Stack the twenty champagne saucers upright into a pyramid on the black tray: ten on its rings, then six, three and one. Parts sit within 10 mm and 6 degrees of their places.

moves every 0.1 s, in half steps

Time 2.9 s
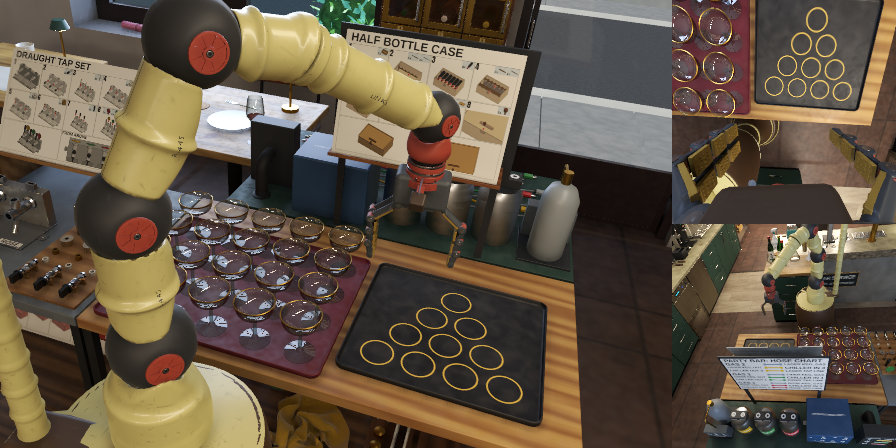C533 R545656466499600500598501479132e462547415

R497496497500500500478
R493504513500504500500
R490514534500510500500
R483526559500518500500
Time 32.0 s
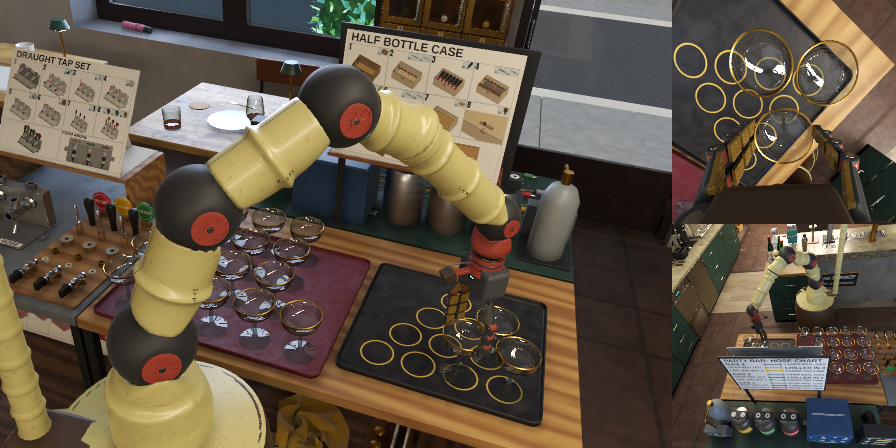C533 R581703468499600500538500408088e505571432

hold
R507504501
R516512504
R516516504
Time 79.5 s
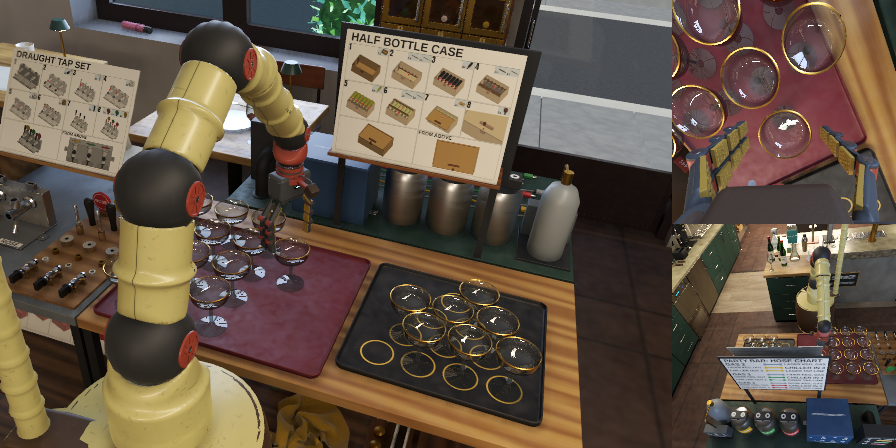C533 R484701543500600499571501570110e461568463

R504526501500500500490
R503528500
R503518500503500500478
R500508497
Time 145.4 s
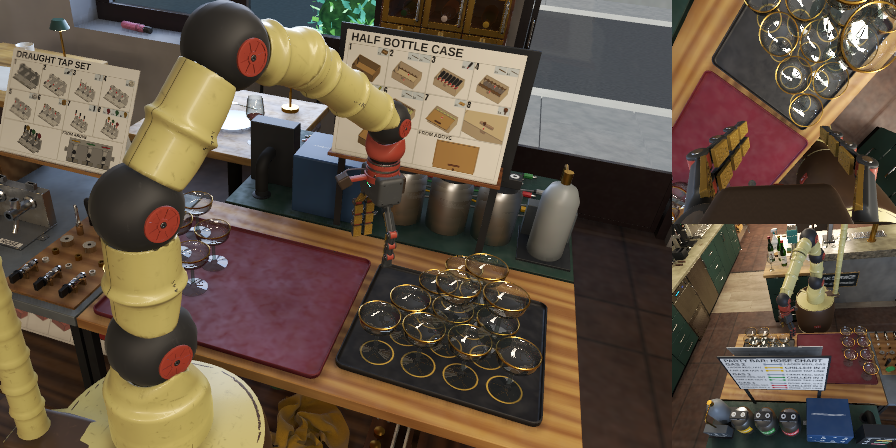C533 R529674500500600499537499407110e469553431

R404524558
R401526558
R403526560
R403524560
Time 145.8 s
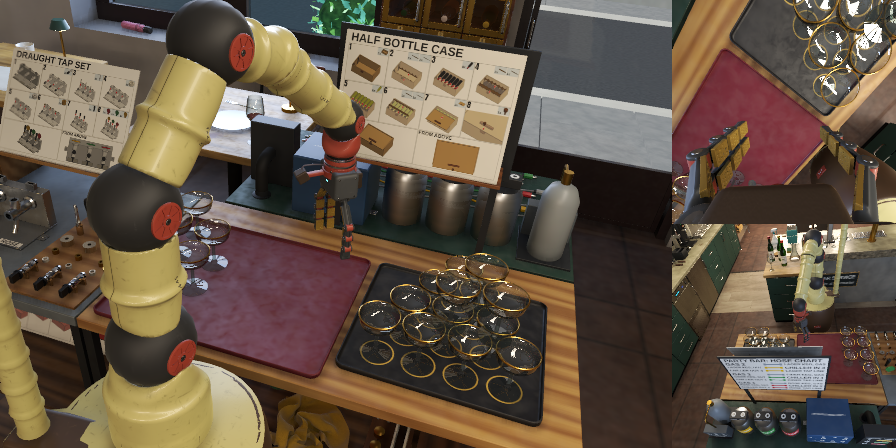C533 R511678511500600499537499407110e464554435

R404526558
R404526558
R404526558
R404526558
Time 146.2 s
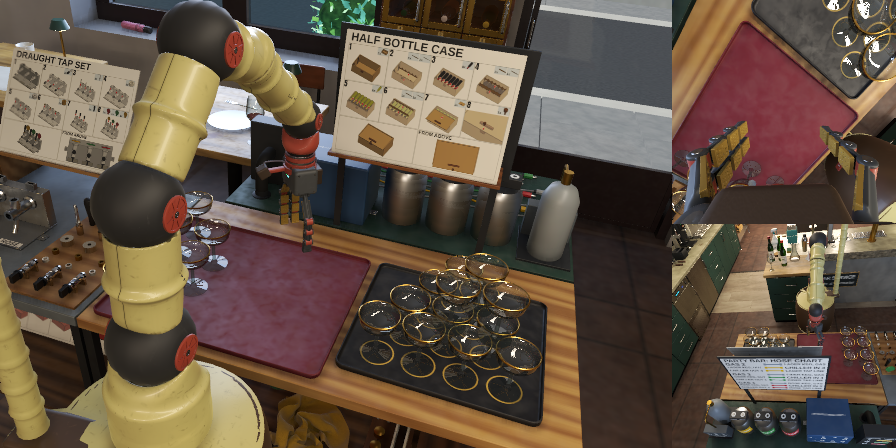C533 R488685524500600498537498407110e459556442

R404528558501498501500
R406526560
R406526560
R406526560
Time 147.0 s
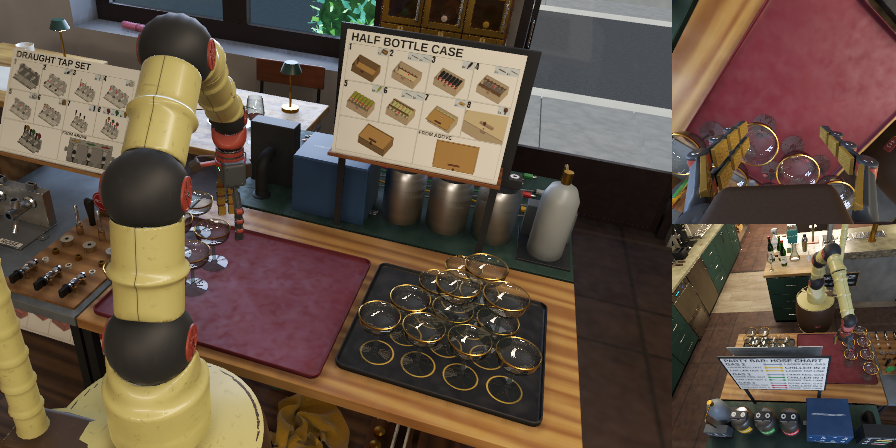C533 R451696548501600498538498407110e446566463

R421522549
R438516540
R454512528
R476506513
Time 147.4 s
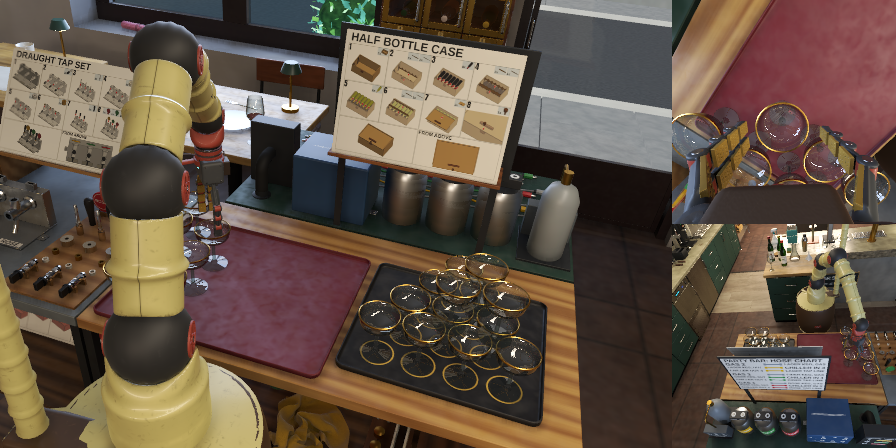C533 R436701557500600499538498408110e440571470

hold
hold
hold
hold
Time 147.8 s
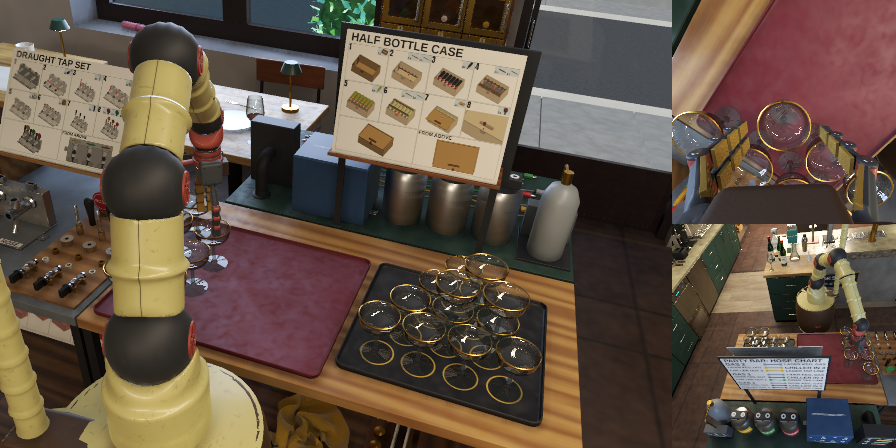C533 R435701557500600499538499408110e440572471

hold
R503496500
R504496498
hold
hold
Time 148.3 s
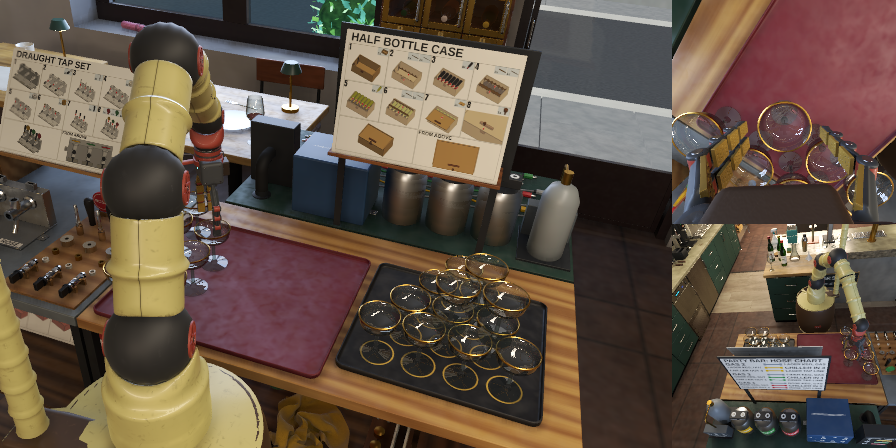C533 R436701557500600499538499408110e440572471

hold
R503512497
R504524498500500500490
R506526497
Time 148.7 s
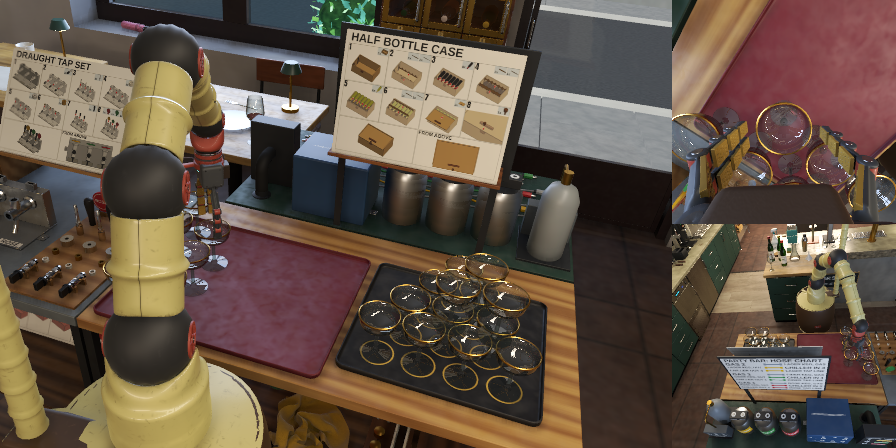C533 R436704557500600499538499408110e440573472

R504516498500500500479
R501508496
R501502496
hold
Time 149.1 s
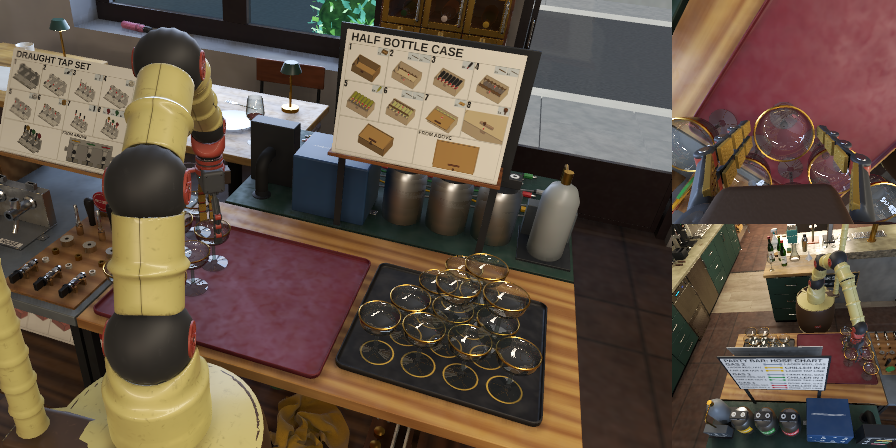C533 R436707558500600499538499408103e440574473

R501498499
R501498499501500499493
hold
hold
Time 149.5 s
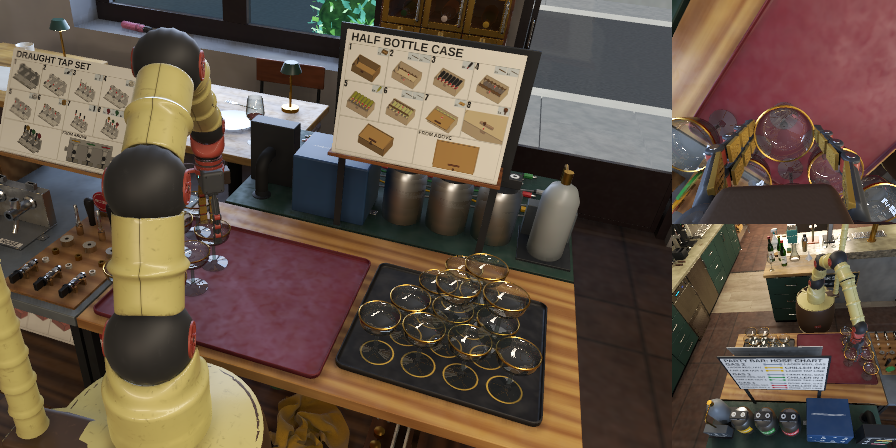C533 R436707557501600499538499408089e440574473

hold
hold
hold
R517480494501492501500
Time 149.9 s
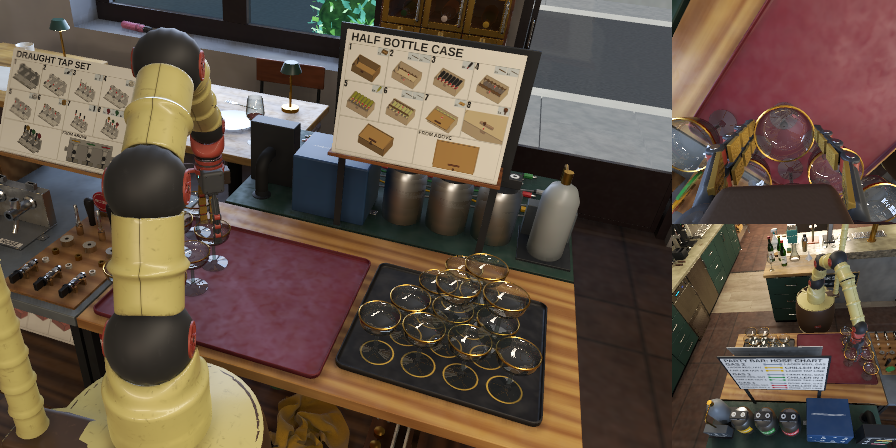C533 R436707557501600499539499408089e440574473

R534460490501484501500
R553446484500476500500
R566446477499472499500
R580450471500470500500
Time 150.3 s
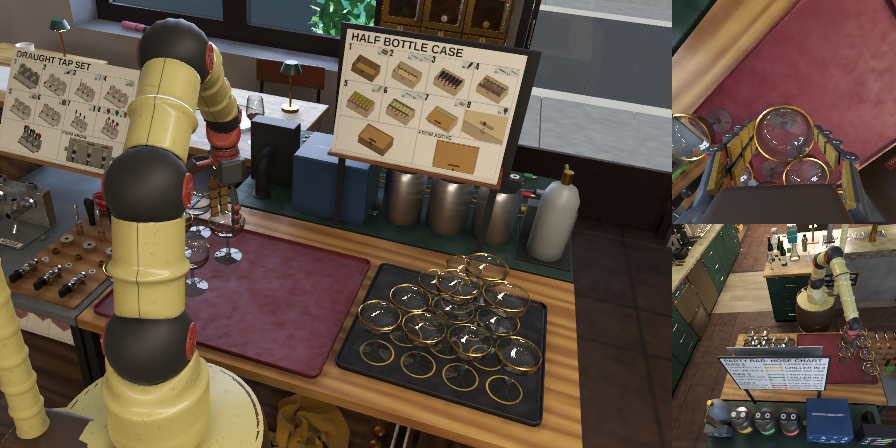C533 R446698555500600500553499415089e445569468

R589456466500468500500
R598460460499466499500
R600464457499466499500
R603464457499466499500
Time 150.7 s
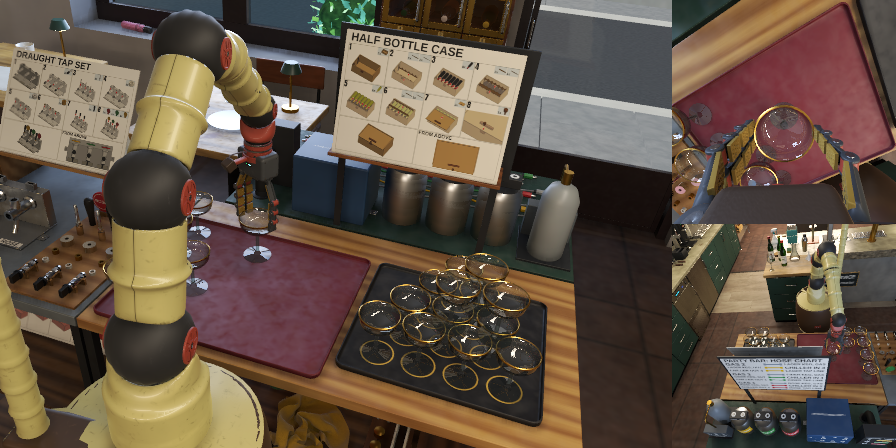C533 R469690546499600500574500433089e452564459

R605466456499466499500
R605466456499464499500
R603468454499464499500
R603468454500466497500
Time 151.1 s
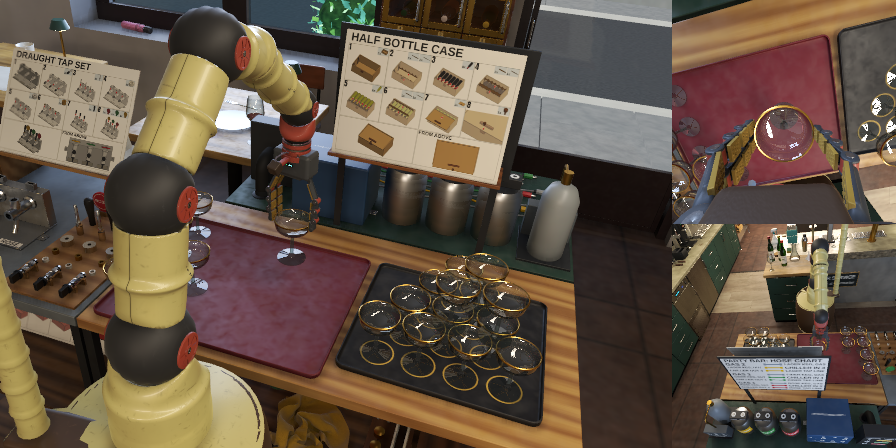C533 R490683538499600500589501455089e460561453

R605470453500466497500
R605470453499466499500
R605468456499466499500
R603470457499466499500
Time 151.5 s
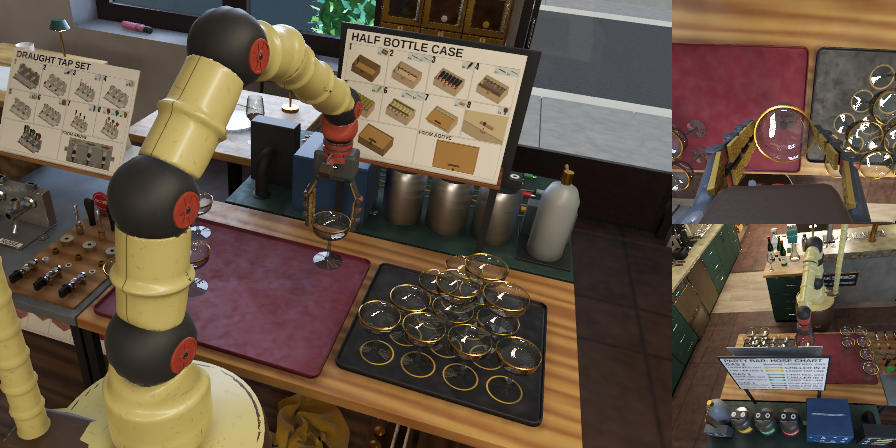C533 R513678528499600500598501479089e467559447

R603470454500464497500
R603472454500464497500
R602476453499466499500
R600480454499466499500
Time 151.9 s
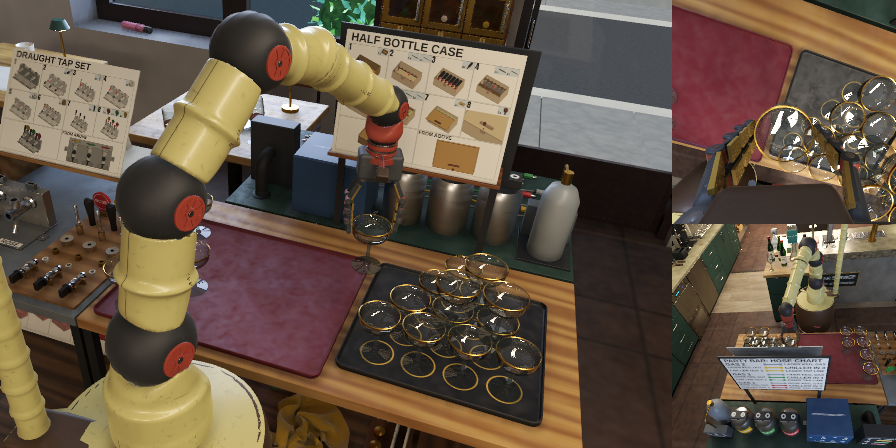C533 R532673520499600500600501502089e475559444

R599484456500466497500
R598490457500468497500
R593494456499468499500
R588500459499470499500
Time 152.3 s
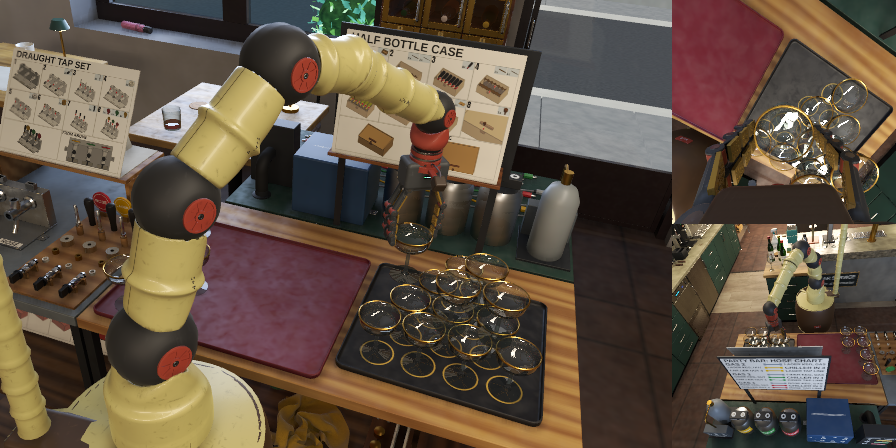C533 R556672510498600499595502530089e485562443

R578504464500474497500
R561506470500478497500
R543504477500482497500
R522500488501488499500
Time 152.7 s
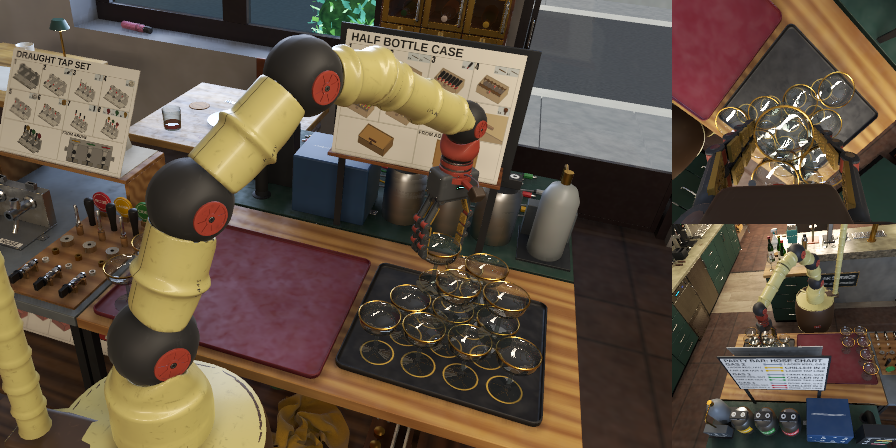C533 R568674505499600499590501544089e492565443

hold
hold
R496496499
hold
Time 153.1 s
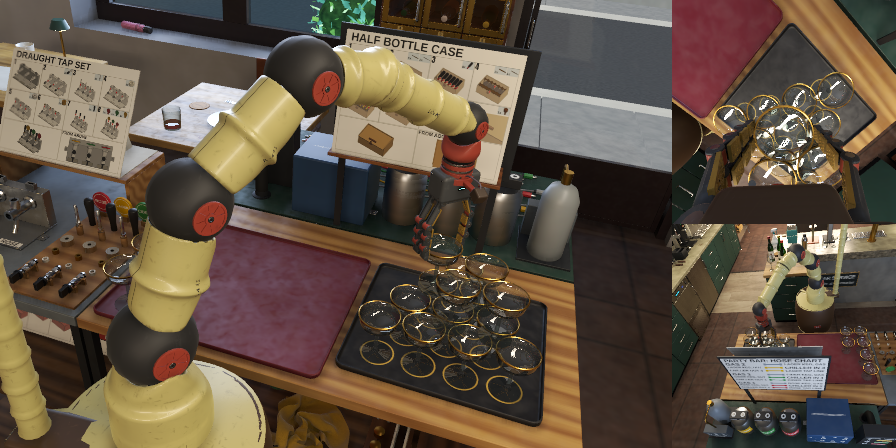C533 R568674505499600500589501545089e493565443

hold
hold
R494494497
hold
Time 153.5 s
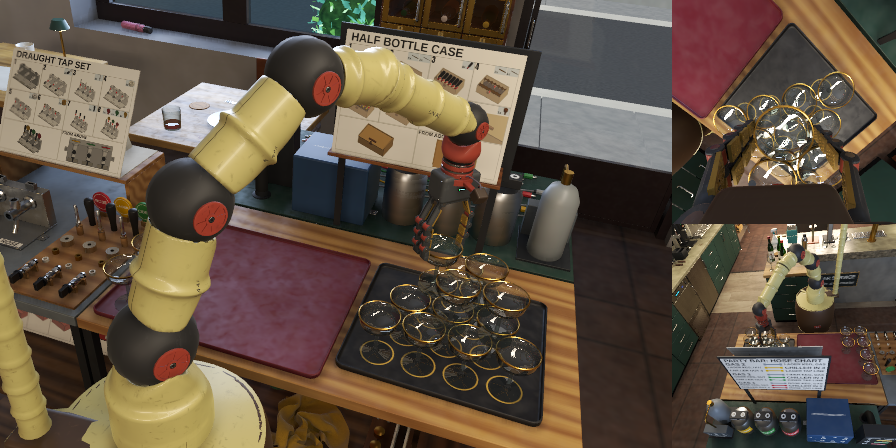C533 R568674505499600500589501545089e493565443

hold
hold
hold
R500508494
R504518490
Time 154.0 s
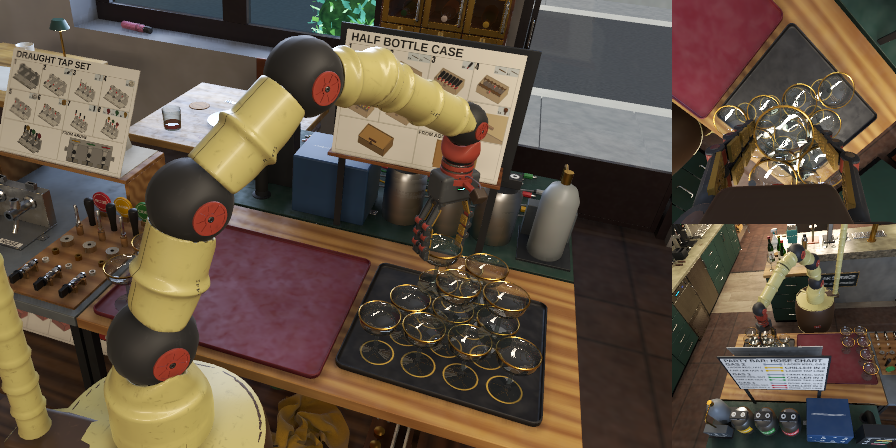C533 R568675505499600500589501545089e493566443

R504522490
R503514494
R498506496
R497500497
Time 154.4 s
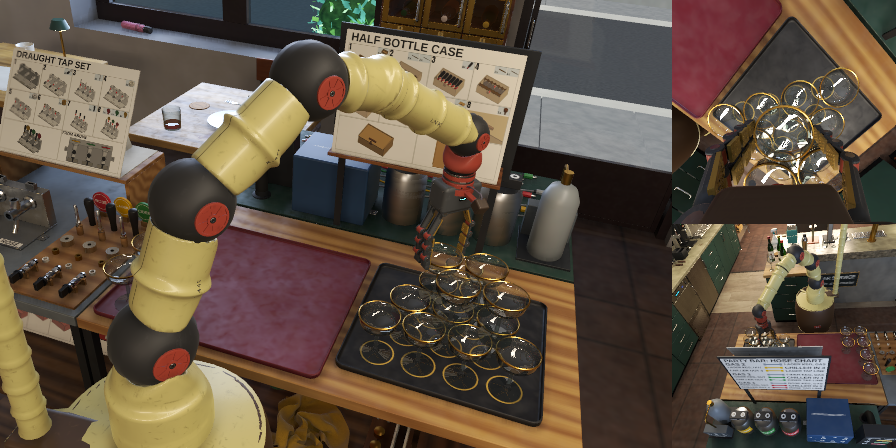C533 R569679503499600500589501545089e494567443

hold
hold
R499496499500500500500
hold
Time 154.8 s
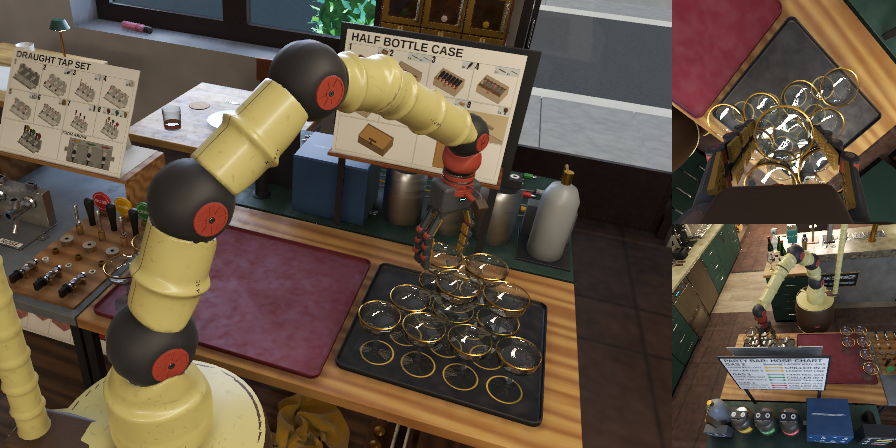C533 R569679503499600500589501545089e494567443

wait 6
R497494497500500500514
R497496497500500500511
hold
hold
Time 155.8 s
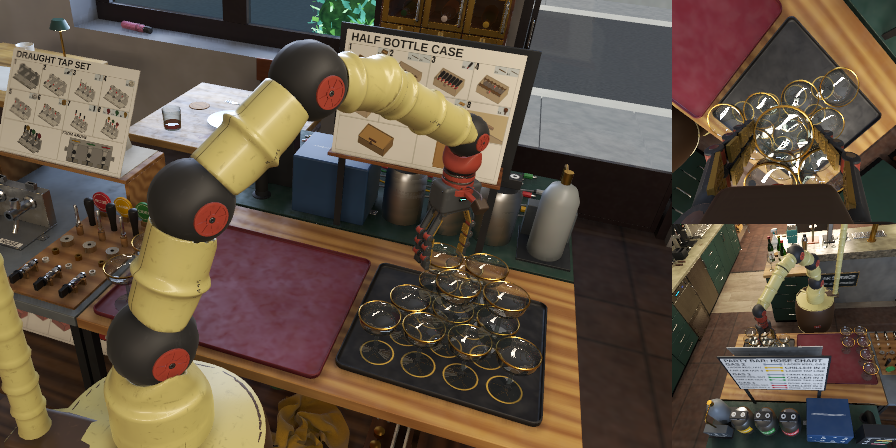C533 R569679503499600500589501545093e494567443

hold
hold
hold
hold
R489480512500508500500
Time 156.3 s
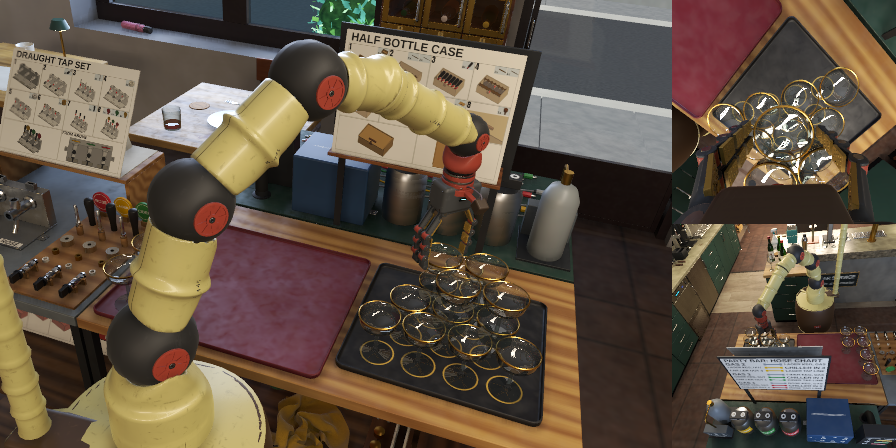C533 R570679503499600500589501545100e494567443

R477462525500516500510
R451454531499524499500
R426460526499528499500
R405468523500530500500
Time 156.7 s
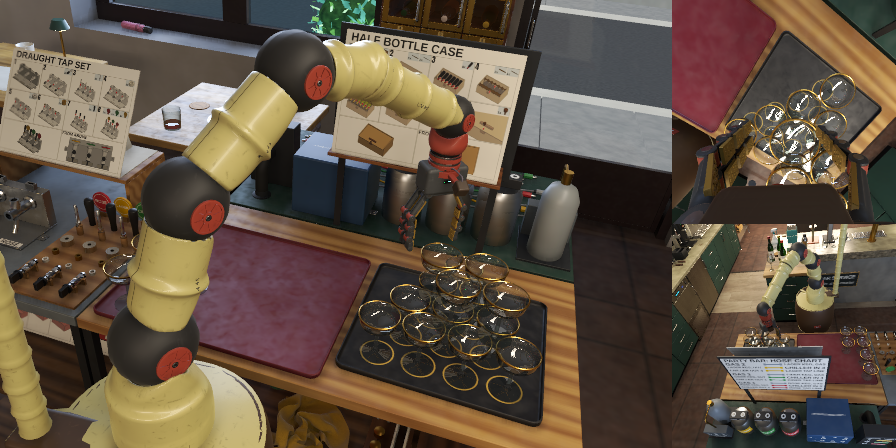C533 R563672508500600499595500533100e487563443

R393476520501532501500
R387492521501534501500
R387504521500534500500
R386514519499534501500
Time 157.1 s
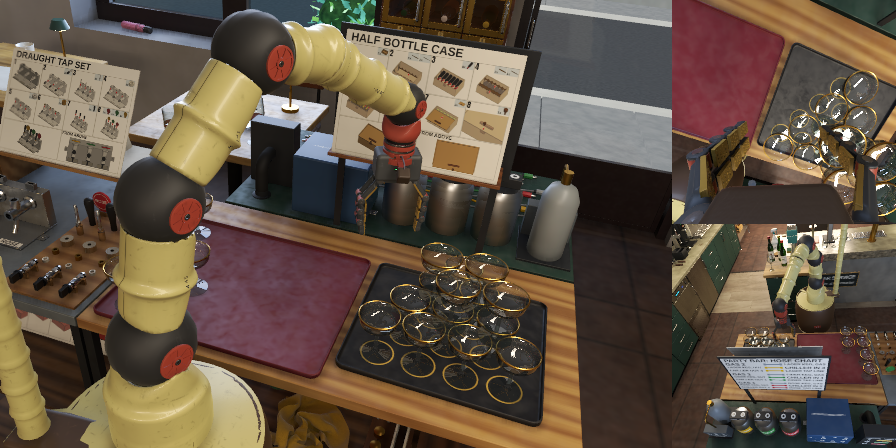C533 R537669513501600499600499506110e475557440

R387520518500536503500
R389524516500536503500
R389526516501536501500
R389528516501534501500
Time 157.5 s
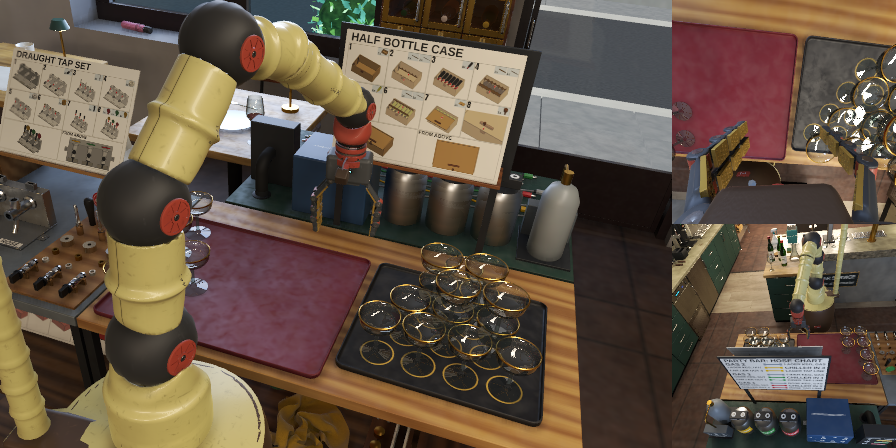C533 R517674517501600499598499482110e465555439

R389530516500534503500
R390530518500534503500
R390530518501534501500
R392532516503534503500
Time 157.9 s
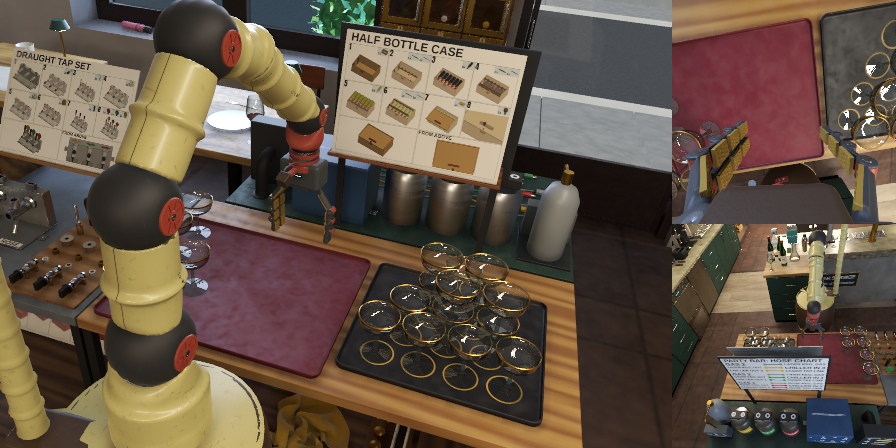C533 R491682521501600499589498455110e458555440

R392530516503536503500
R392530516500536503500
R392532519500534503500
R393534518500534503500
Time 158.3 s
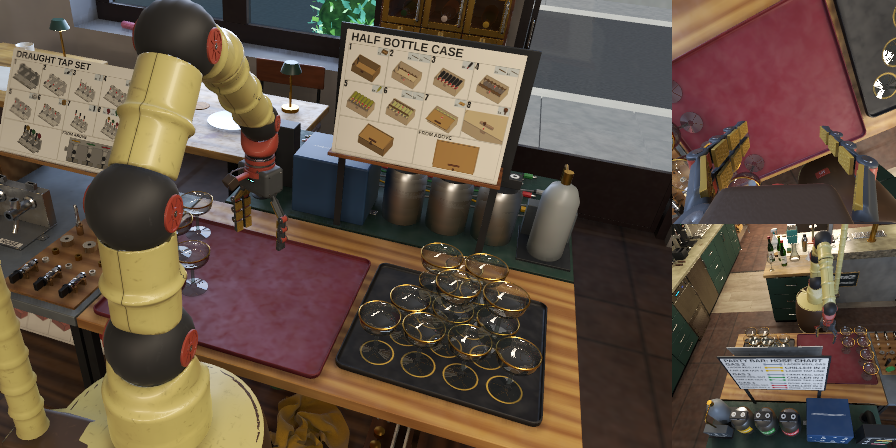C533 R467689525501600499574498433110e451556443

R393532518503534503500
R393530518503532503500
R394530516501530501500
R399530517500530503500
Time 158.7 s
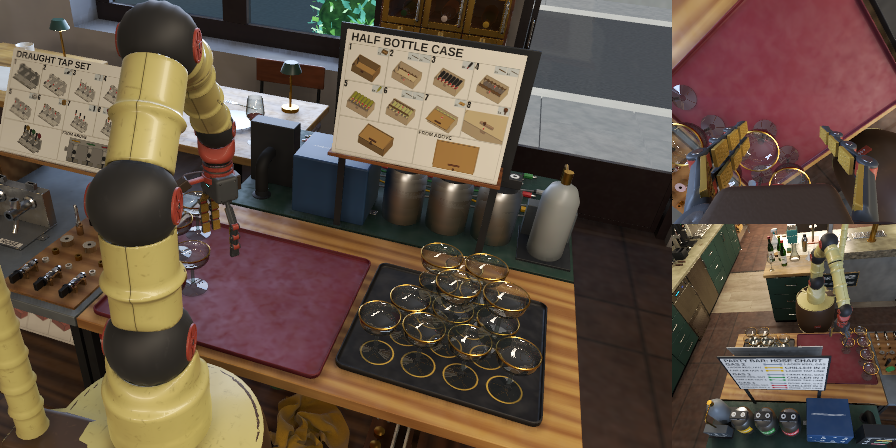C533 R447695528501600499558498418110e443559448

R406526516502528504500
R425520512502522504500
R449514507501518501500
R475506504501510501500
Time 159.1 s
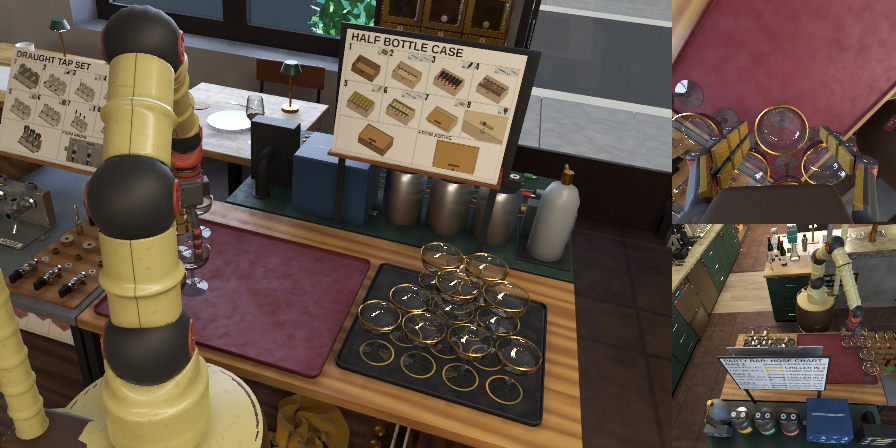C533 R428701531501600499540498408110e437562453

hold
hold
hold
R501496499
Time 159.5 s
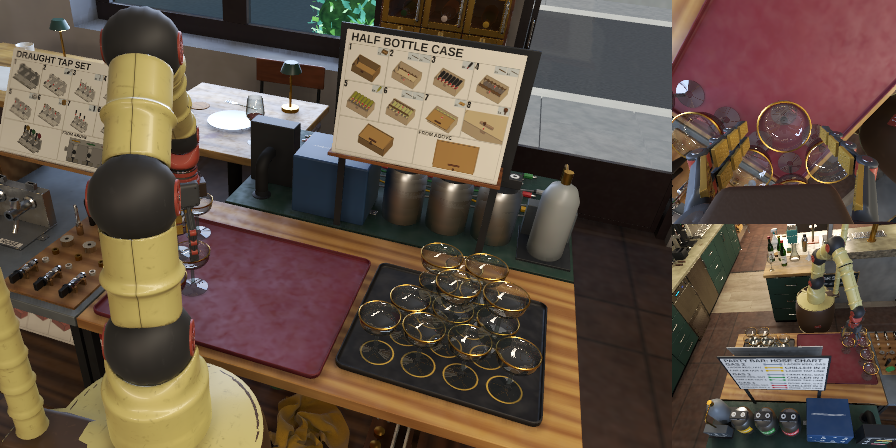C533 R427701532501600499539499408110e437562454

hold
hold
R504496498
hold
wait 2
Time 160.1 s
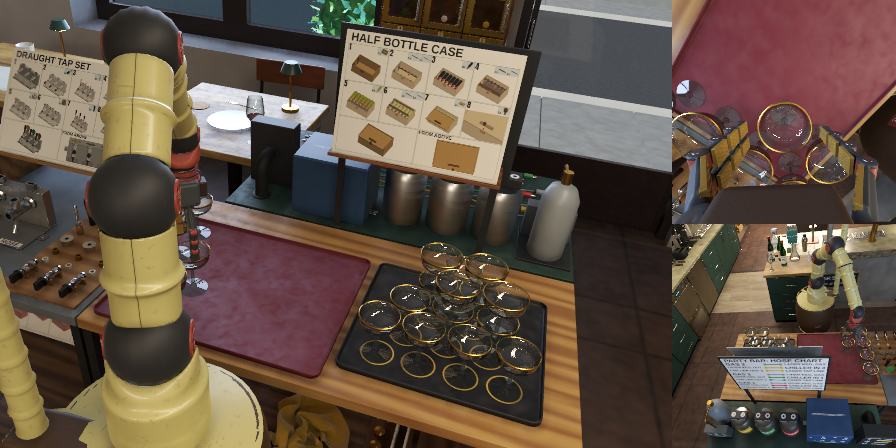C533 R427701532501600499539499408110e437562454

R503510497
R504522496501500501490
R504524496
R504516498500500500479
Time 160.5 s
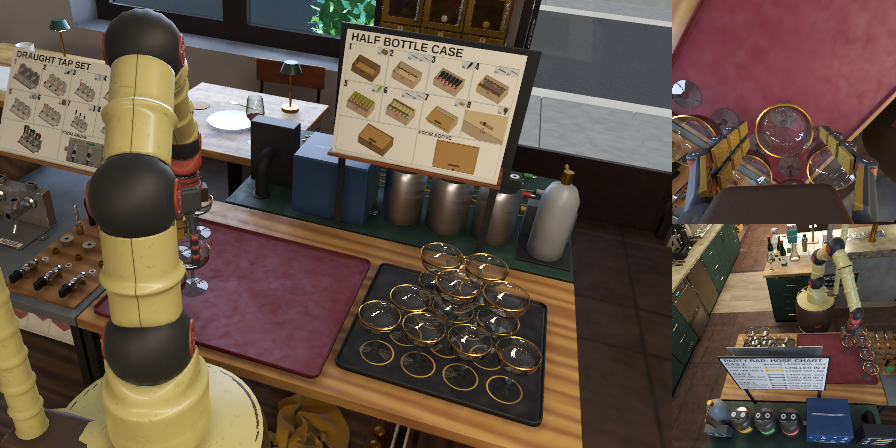C533 R428705532500600499539499408110e437564456

R503508497
R501504496
hold
hold
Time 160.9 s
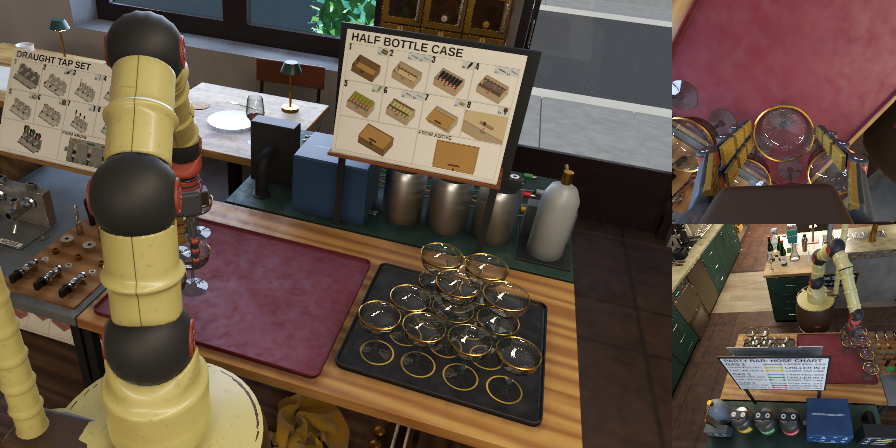C533 R428707532501600499539499408095e437565457

R501496499501502501489
hold
R501496499500500500500
R501496499500500500495
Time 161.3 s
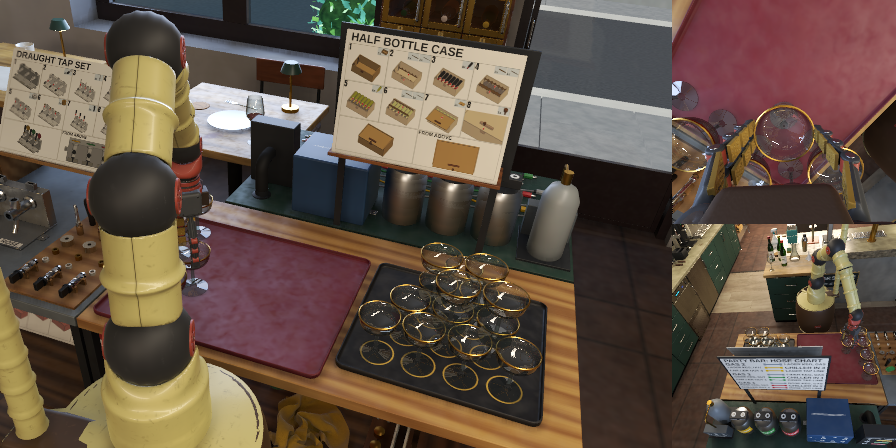C533 R428707532500600499538499408089e437565457

hold
hold
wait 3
R501496496
hold
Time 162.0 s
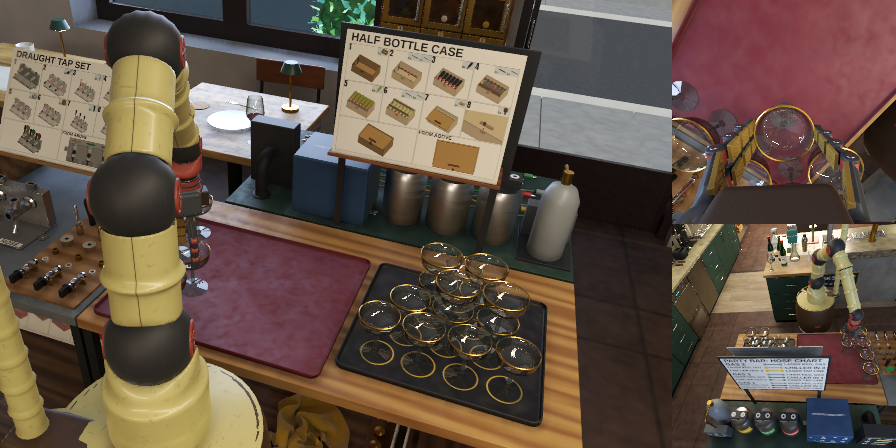C533 R428707532500600499538499407089e437564457

R503496497
R503496497
hold
R510486498500498500500
R524468498500496500500
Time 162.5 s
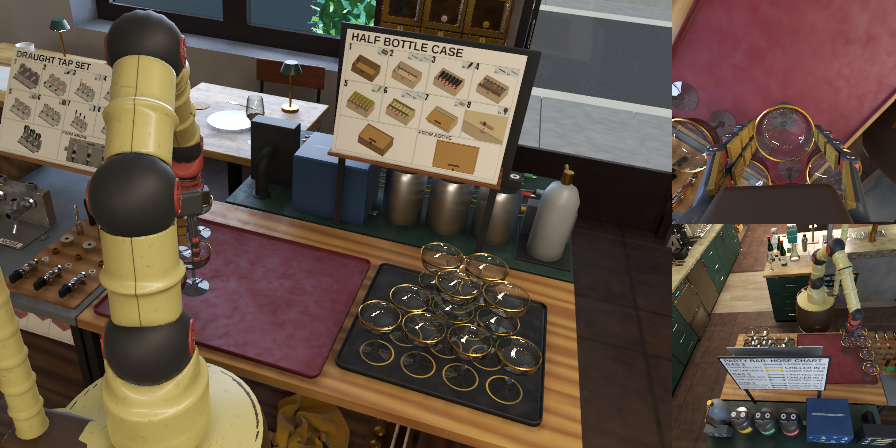C533 R429706531500600499538499408089e437564456

R542454499500494500500
R561448499500492500500
R578450502500492500500
R592456501500492500500
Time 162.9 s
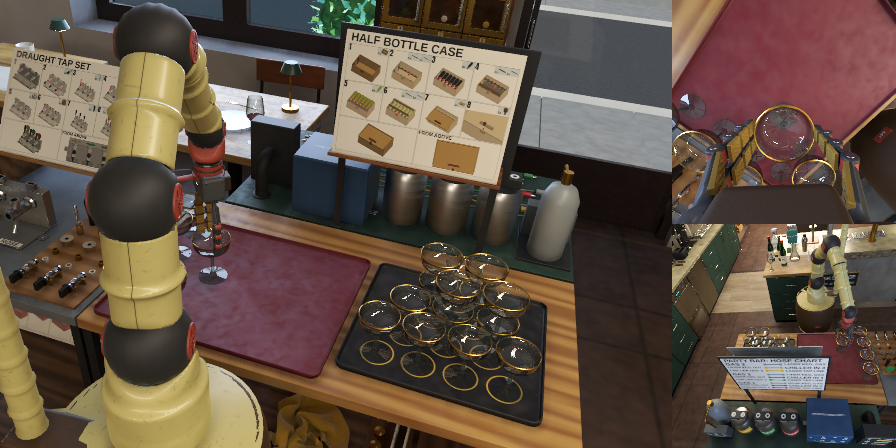C533 R443696532499600499544500410089e443560451

R602462502501490499500
R608464502500490497500
R612466501500490497500
R613470502500488497500
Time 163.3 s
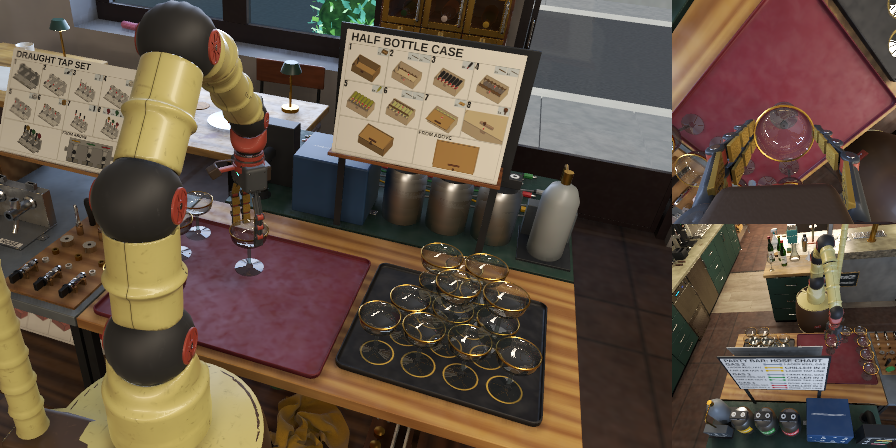C533 R465689533499600499551500414089e450559449

R615472501499488499500
R613474502499488499500
R615474501500490497500
R615474501500490497500
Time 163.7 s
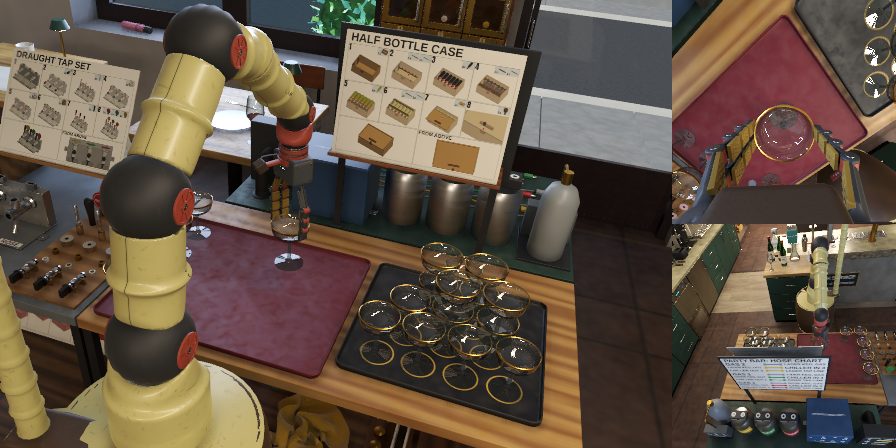C533 R489684534499600499558499418089e459559450

R613474502501488499500
R613476502501488499500
R615476501500490497500
R613474499500490497500
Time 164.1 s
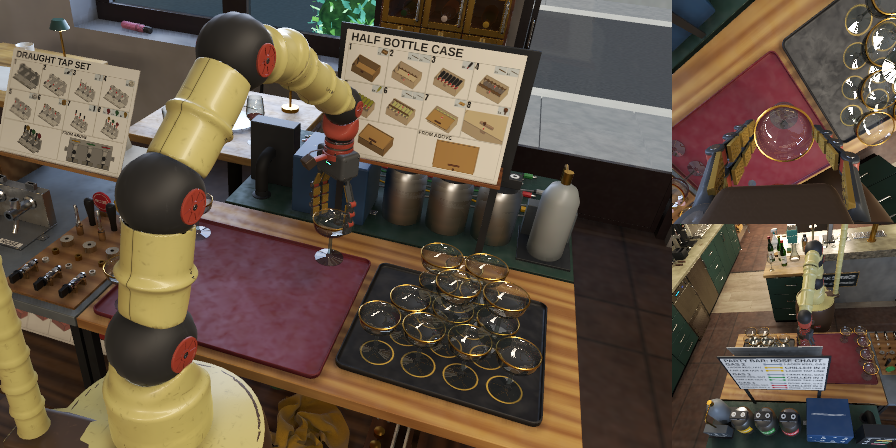C533 R514680535499600499564500424089e469562452

R612474501500488497500
R612476501501488499500
R612478501501490499500
R612478498500490497500
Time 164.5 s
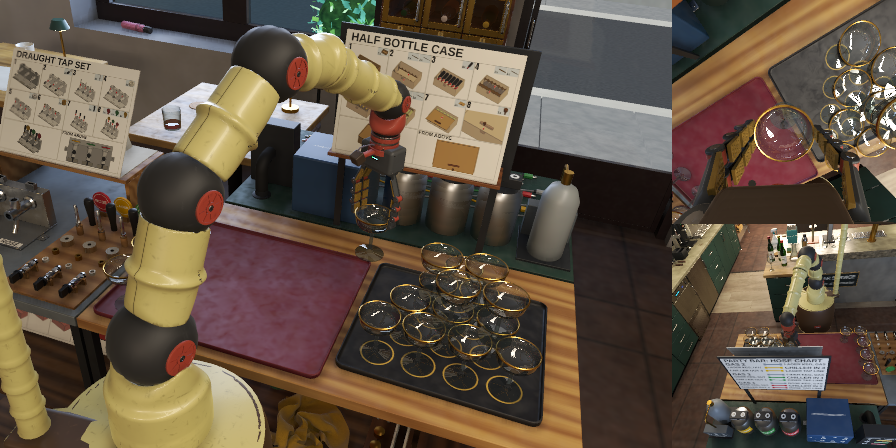C533 R538676536499600499571501429089e480566456

R612478495500488497500
R609480492501488499500
R607482488501490499500
R606484484500490497500
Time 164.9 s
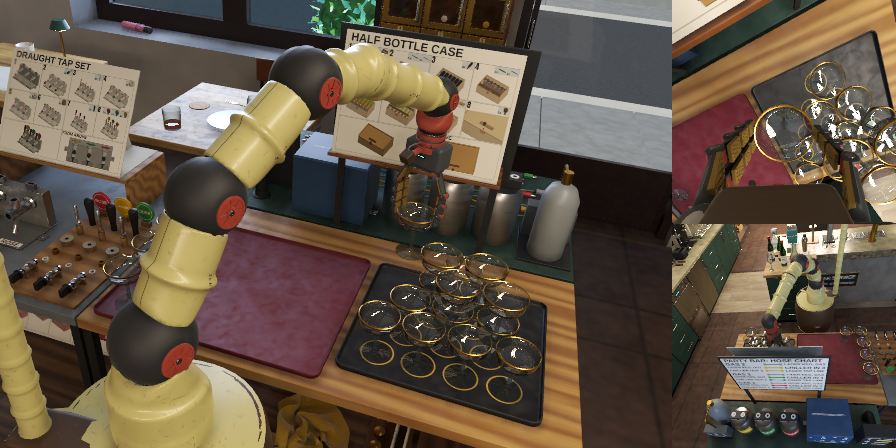C533 R562672535499600499576501436089e493573459

R600488478500490497500
R592492472500490497500
R582498462500492497500
R569502452501492499500
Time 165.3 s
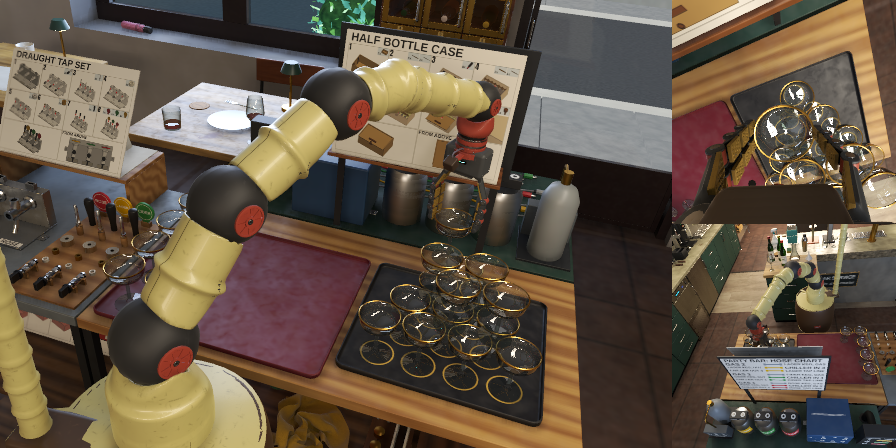C533 R582672529499600499581500441089e504581459

R552504450501492499500
R535504454500492497500
R519502465499496499500
R507498484
